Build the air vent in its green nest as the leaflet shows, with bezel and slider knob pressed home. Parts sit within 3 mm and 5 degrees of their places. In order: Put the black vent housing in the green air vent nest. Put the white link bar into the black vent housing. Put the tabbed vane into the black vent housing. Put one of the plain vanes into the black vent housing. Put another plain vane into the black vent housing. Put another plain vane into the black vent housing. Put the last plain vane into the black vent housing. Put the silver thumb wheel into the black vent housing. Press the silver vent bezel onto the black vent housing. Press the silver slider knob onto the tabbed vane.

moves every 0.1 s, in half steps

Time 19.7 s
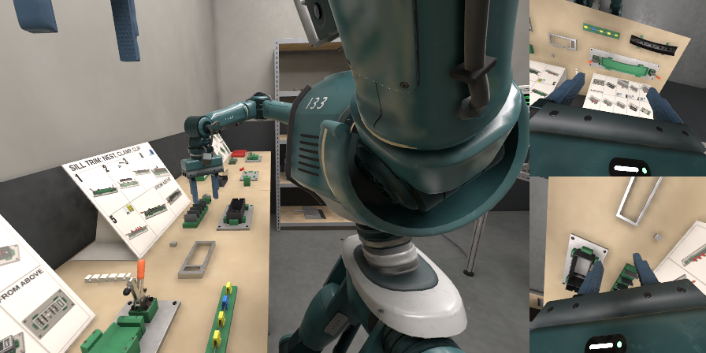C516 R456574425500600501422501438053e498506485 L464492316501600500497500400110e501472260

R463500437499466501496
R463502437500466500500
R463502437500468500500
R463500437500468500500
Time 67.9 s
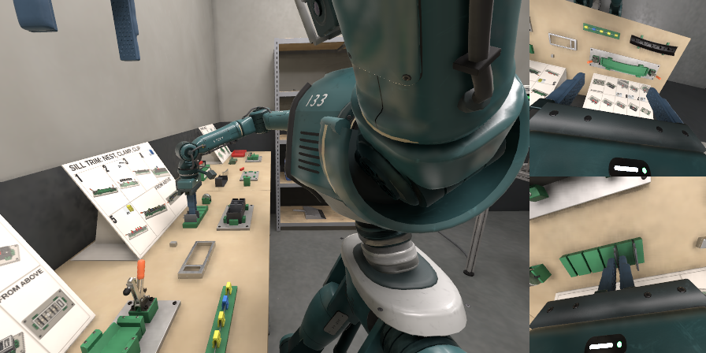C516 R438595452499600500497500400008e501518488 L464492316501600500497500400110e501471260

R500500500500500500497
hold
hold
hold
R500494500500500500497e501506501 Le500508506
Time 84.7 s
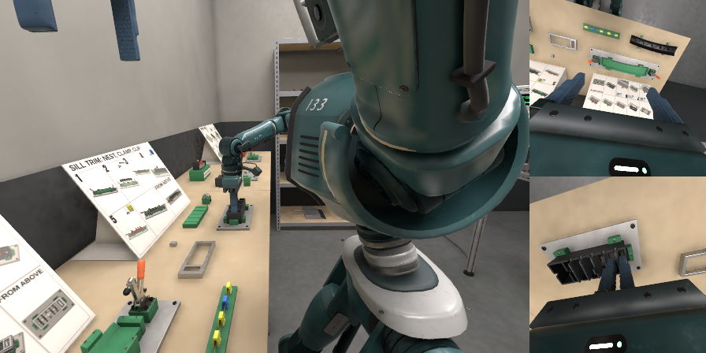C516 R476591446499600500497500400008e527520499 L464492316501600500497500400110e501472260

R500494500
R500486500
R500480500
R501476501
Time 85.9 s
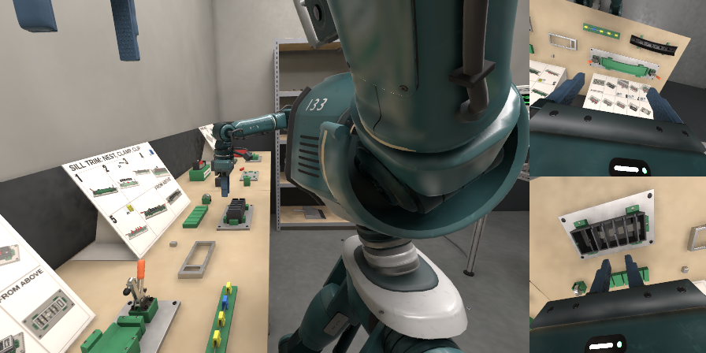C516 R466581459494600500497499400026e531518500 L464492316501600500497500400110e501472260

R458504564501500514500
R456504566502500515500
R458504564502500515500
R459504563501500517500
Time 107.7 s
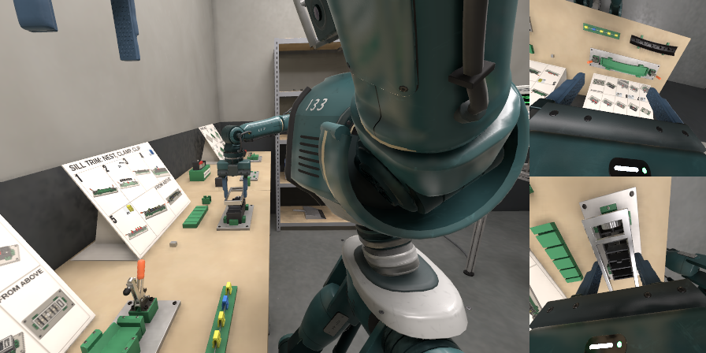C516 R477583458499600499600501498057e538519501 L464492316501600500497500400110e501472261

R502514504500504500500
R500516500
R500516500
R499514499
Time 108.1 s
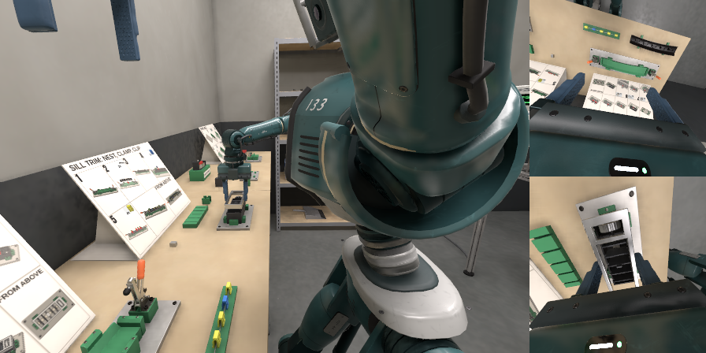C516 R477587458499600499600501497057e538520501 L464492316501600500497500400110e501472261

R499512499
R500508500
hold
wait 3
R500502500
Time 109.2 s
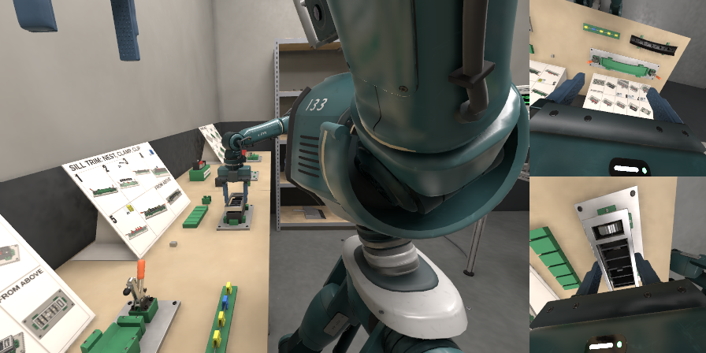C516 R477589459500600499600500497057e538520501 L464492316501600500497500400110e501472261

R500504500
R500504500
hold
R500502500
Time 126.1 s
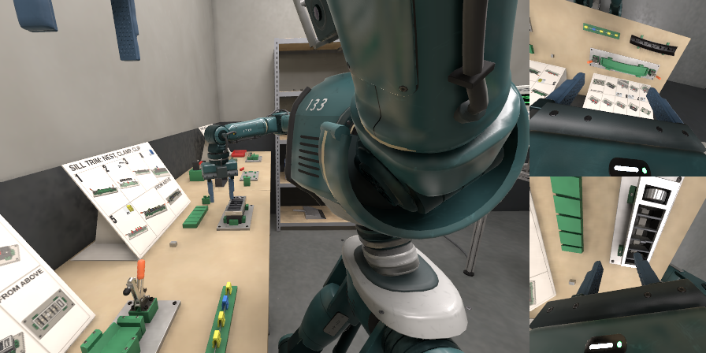C516 R465582446501600500592499540055e520522497 L464492316501600500497500400110e501472261

R466508463499466501496e450498481
R466508463500468500500e452502481
R464506465500468500497e452504478
R467508465500466500500
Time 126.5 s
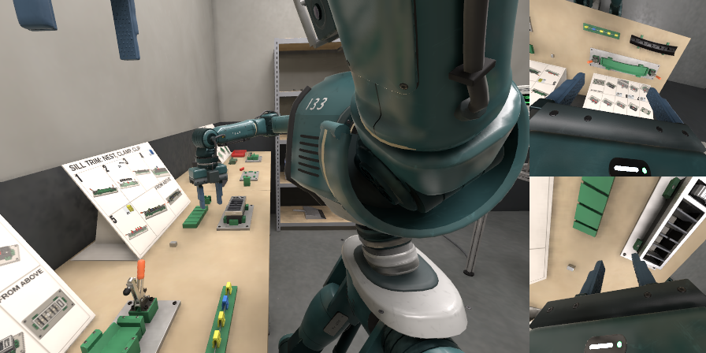C516 R458584438501600500579500562048e509523492 L464492316500600500497500400110e501472260

R467506465500466500496
R466506463500468500500
R466506463499468501497
R467508465499466501500
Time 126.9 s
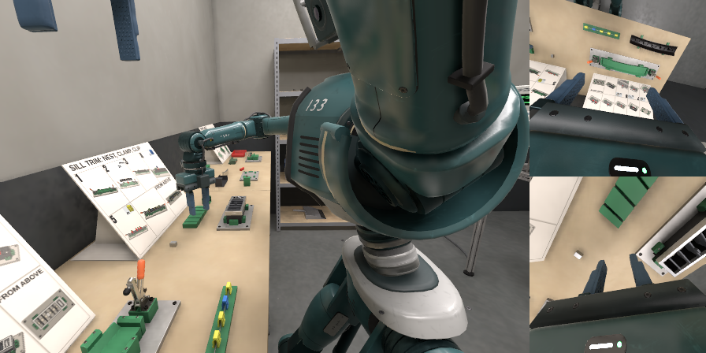C516 R450585430501600500560500580041e499524486 L464492316501600500497500400110e501472261

R467508465500466500497
R469508463500466500500
R467508465500468500496
R466508463500468500500
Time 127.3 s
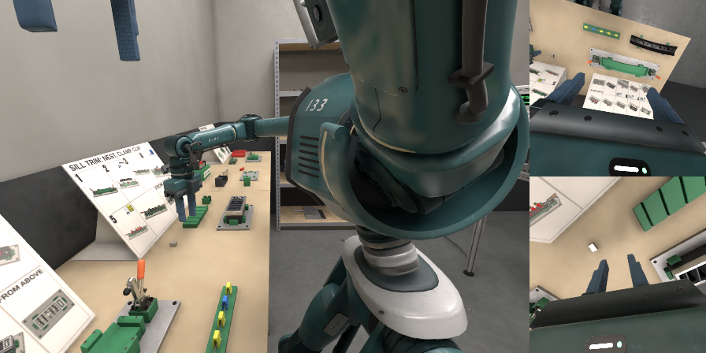C516 R443587422501600500538499593034e490525479 L464492316501600500497500400110e501472261

R466512463499468501497
R470528467499472501500
R475542471501476501497
R482542478501482501500
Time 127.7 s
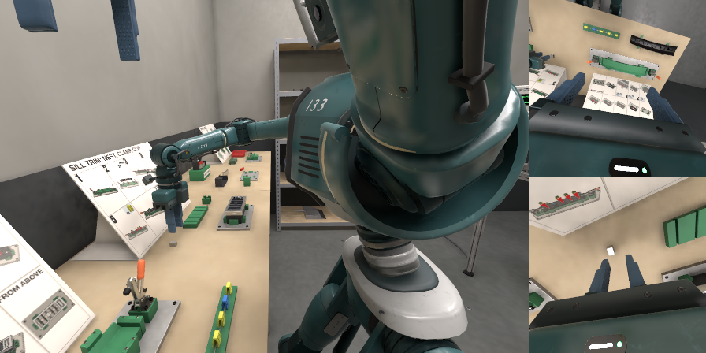C516 R436593415501600501517499599028e484528471 L464492316501600500497500400110e501472261

R489534485499490501500
R494520492499496501500
hold
hold
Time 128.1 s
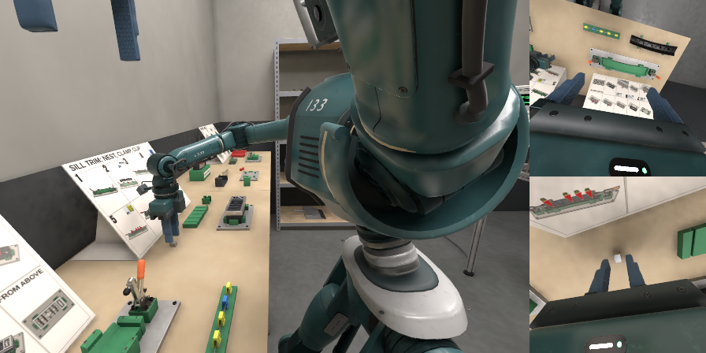C516 R435597413501600500512500599028e482530469 L464492316501600500497500400110e501472261

hold
R499502501500500500494
R499508501
R500514500
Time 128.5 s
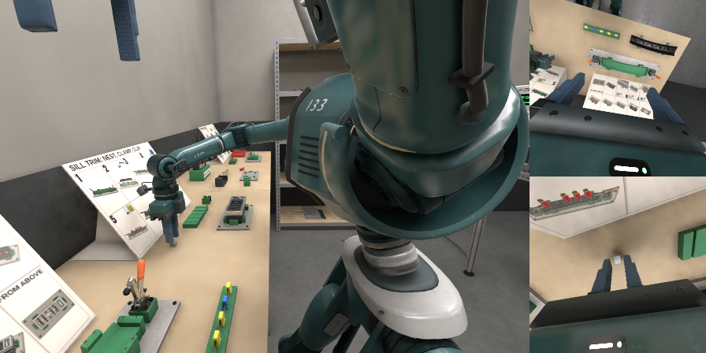C516 R435599413501600500512500599022e482531469 L464492316501600500497500400110e501472261

R500516500
R500516500
R500516500
R500514500
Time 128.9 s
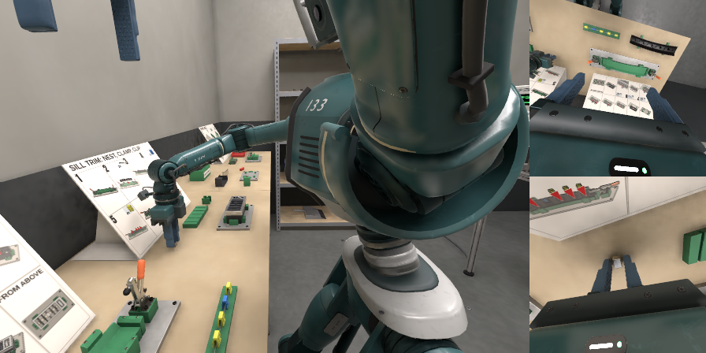C516 R435602413501600500512500599022e482532469 L464492316501600500497500400110e501472261

R499510501
hold
hold
hold
R500500500500500500478
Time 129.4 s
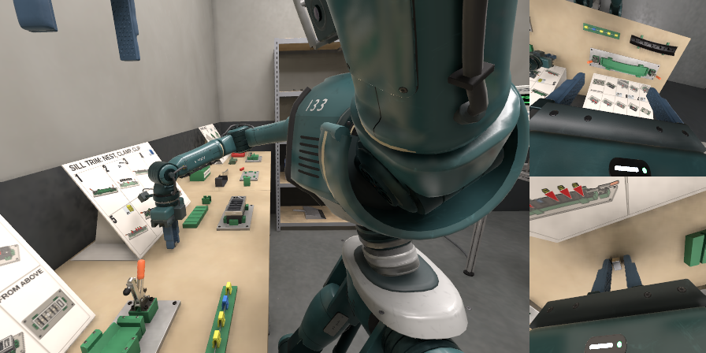C516 R434603413501600500512500599022e482533468 L464492316501600500497500400110e501472261

hold
hold
hold
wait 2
R500496500
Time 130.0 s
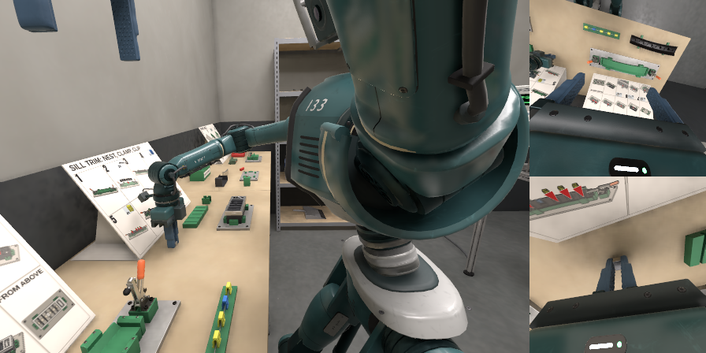C516 R434603413501600500512500599012e482533468 L464492316501600500497500400110e501472261

R501490499
R501486499
R500484500
R500486500
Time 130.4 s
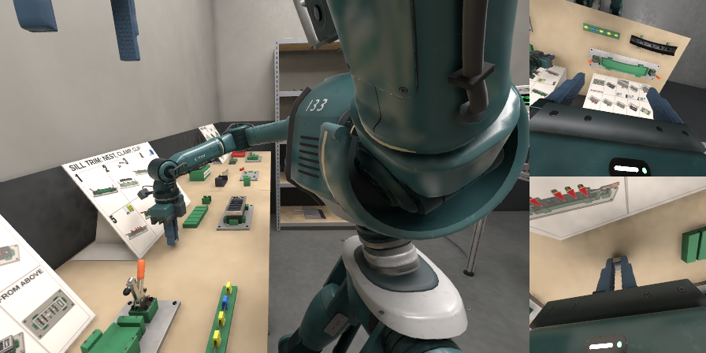C516 R435600413500600500512500599012e482532469 L464492316501600500497500400110e501472261

R500488500
R504482504
R512472511
R518458519
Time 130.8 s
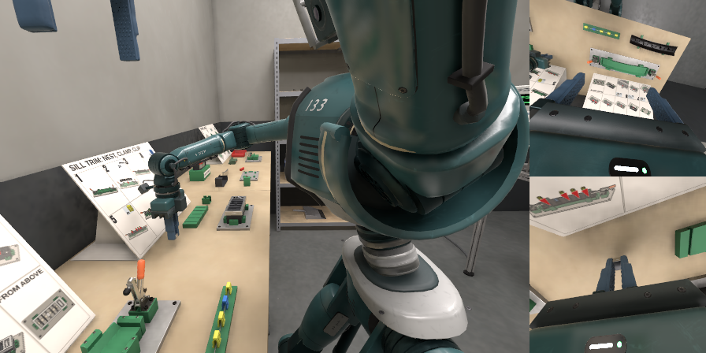C516 R436596414500600500512500599012e483530471 L464492316501600500497500400110e501472261

R525448526
R536456535500498500500e532472540
R545472543500496500500
R546478547500496500500
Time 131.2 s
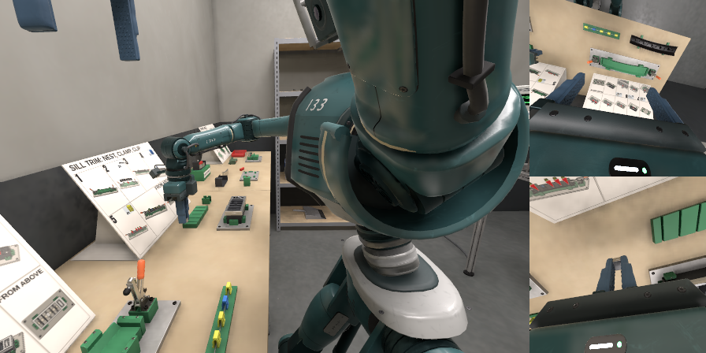C516 R443587422500600500510500599012e491525479 L464492316501600501497501400110e501472261

R545476549501496499500
R545476546501494499500
R546478545
R546478547500496500500
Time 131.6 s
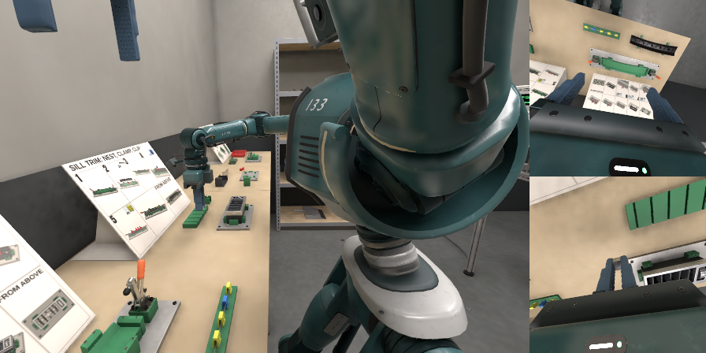C516 R453582432500600501507499600012e502522489 L464492316501600501497501400110e501472261

R545478549500494500500
R546482547
R546488547500498497500
R548496549
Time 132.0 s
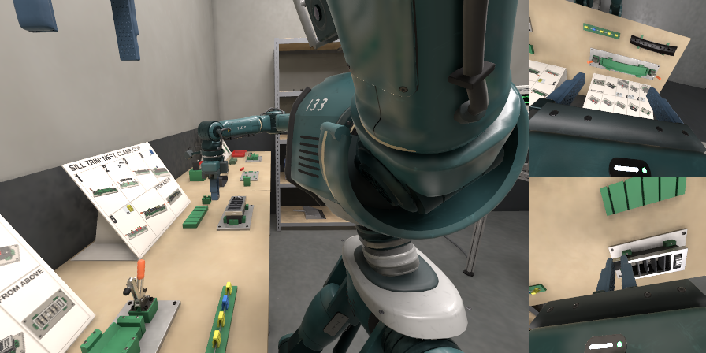C516 R465578444500600500504500600012e520520497 L464492316501600501497501400110e501472261

R549502550
R549508547
R545512543
R533520532
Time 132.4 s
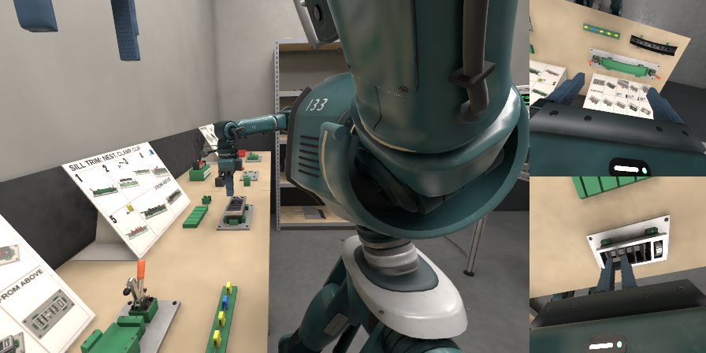C516 R474579453500600500504500600012e532520500 L464492316501600501497501400110e501472261

R518526519
R507518507
hold
hold
R500500500
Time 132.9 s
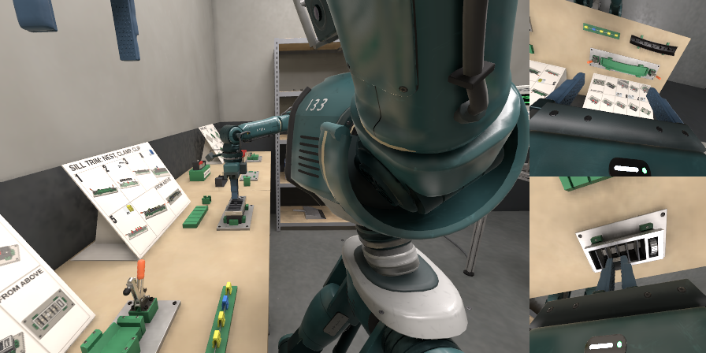C516 R477583456501600500504500600012e536520501 L464492316501600500497500400110e501472261

R500502500
R500504500
R500506500500498503500
R499506501
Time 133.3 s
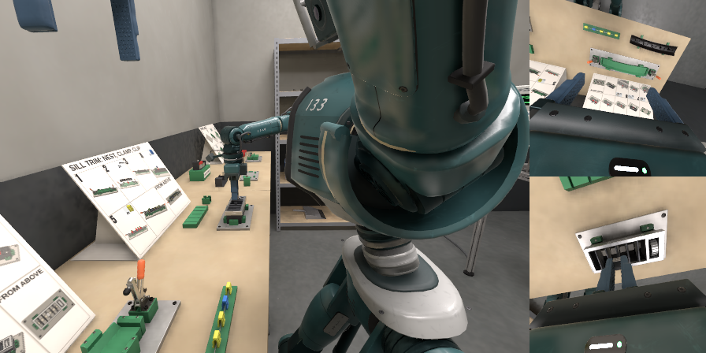C516 R477584456499600500503500600012e536520501 L464492316501600500497500400110e501472261

R500508500
R499510499
R499510499
R500508500
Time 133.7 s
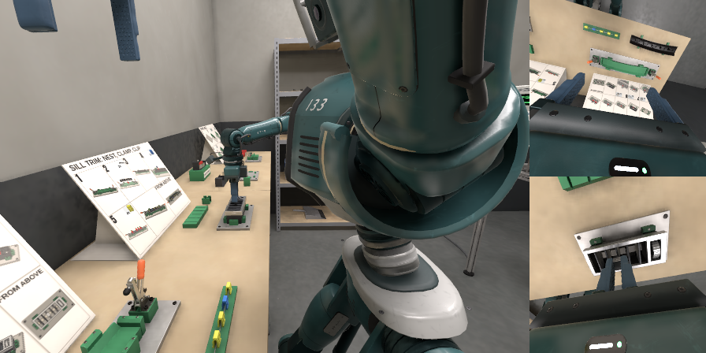C516 R476586456499600500503500600012e536520501 L464492316501600500497500400110e501472261

R500506500
R500504500
R500502500
R500502500
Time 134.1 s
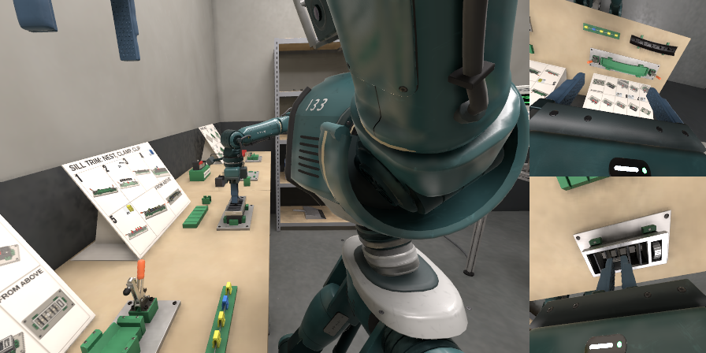C516 R476587456499600500503500600012e536520501 L464492316501600500497500400110e501472261

R500502500
R500504500
hold
R500504500
R500500500
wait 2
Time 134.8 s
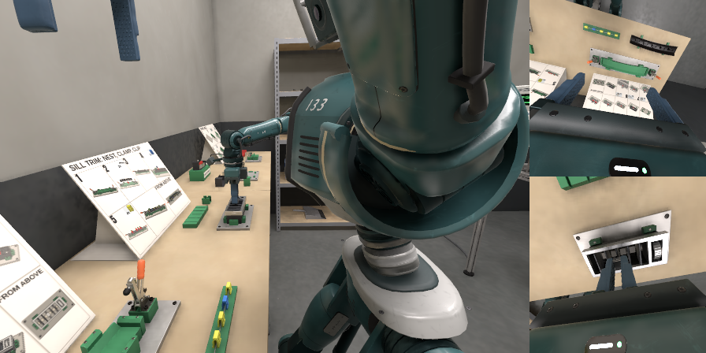C516 R476587456499600500503500600012e536520501 L464492316501600500497500400110e501472261

hold
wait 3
R500500503
R500500503500502497500
R499502501
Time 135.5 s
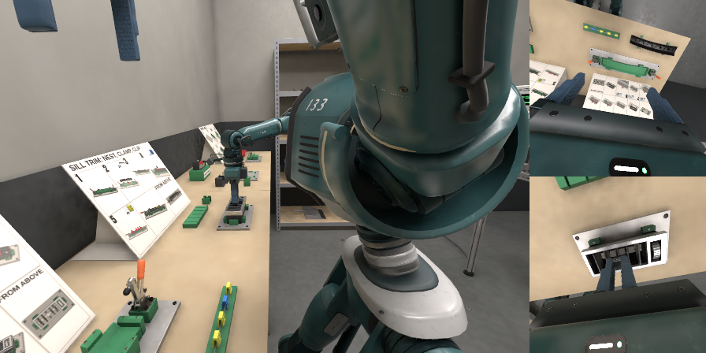C516 R476587456500600500503500600012e535520500 L464492316501600500497500400110e501472261

R499502499500500500500
R500504500
hold
hold
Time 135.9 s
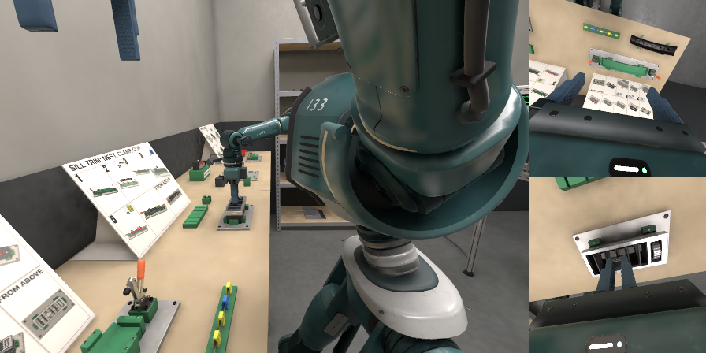C516 R476587456500600500503500600012e535520500 L464492316501600500497500400110e501472261

R500506500
hold
R500500500
hold
hold
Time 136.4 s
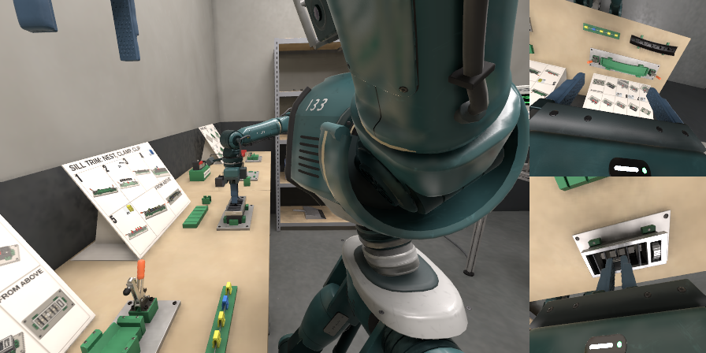C516 R476587456500600500503500600012e535520500 L464492316501600500497500400110e501472261

hold
hold
hold
R503500500
R503498500
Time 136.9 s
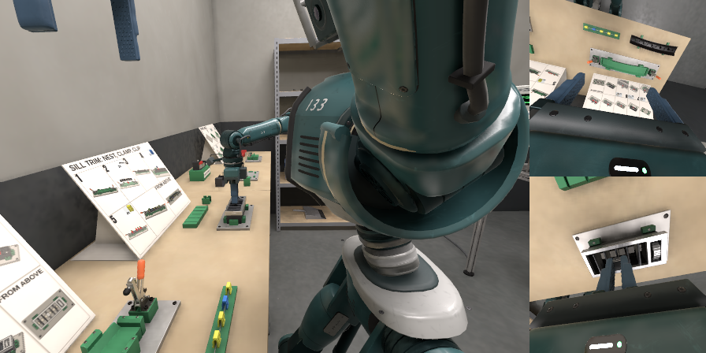C516 R476587456500600500503500600012e535520500 L464492316501600500497500400110e501472261

R500498500
hold
hold
hold
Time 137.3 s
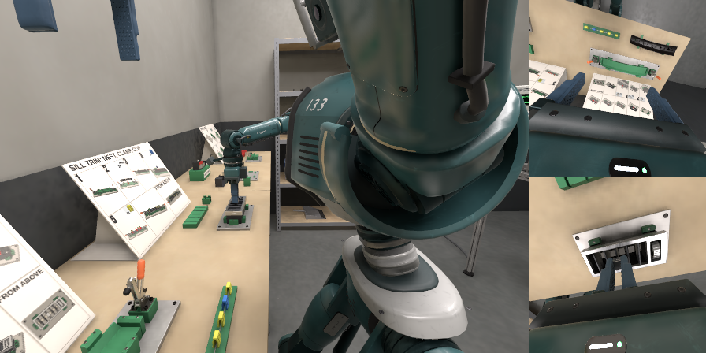C516 R476586456500600500503500600012e535520501 L464492316501600500497500400110e501472261

hold
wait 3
R500502500
R501504499
R501506499
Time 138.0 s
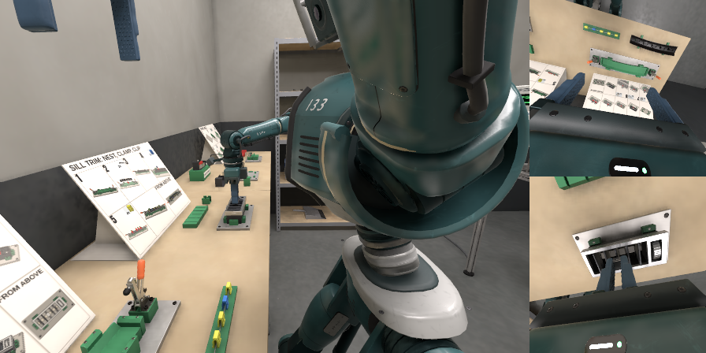C516 R477587456500600500503500600012e535520500 L464492316501600500497500400110e501472261

R500506500
R500506500
R500506500
R500506500
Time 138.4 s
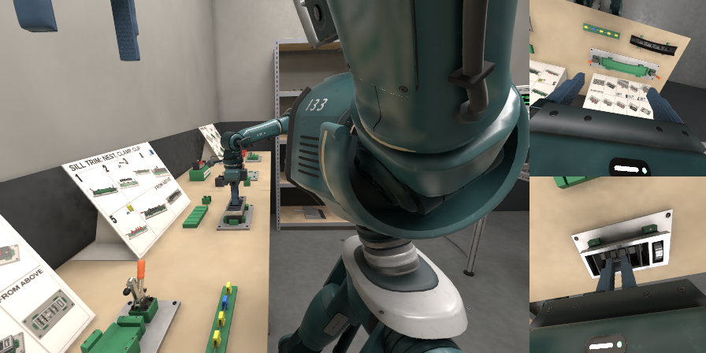C516 R477588456500600500503500600012e535521500 L464492316501600500497500400110e501472261

R500506500
R500506500
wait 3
R500506500
hold
hold
R500504500
hold
hold
R500506500
R500508500
R500510500
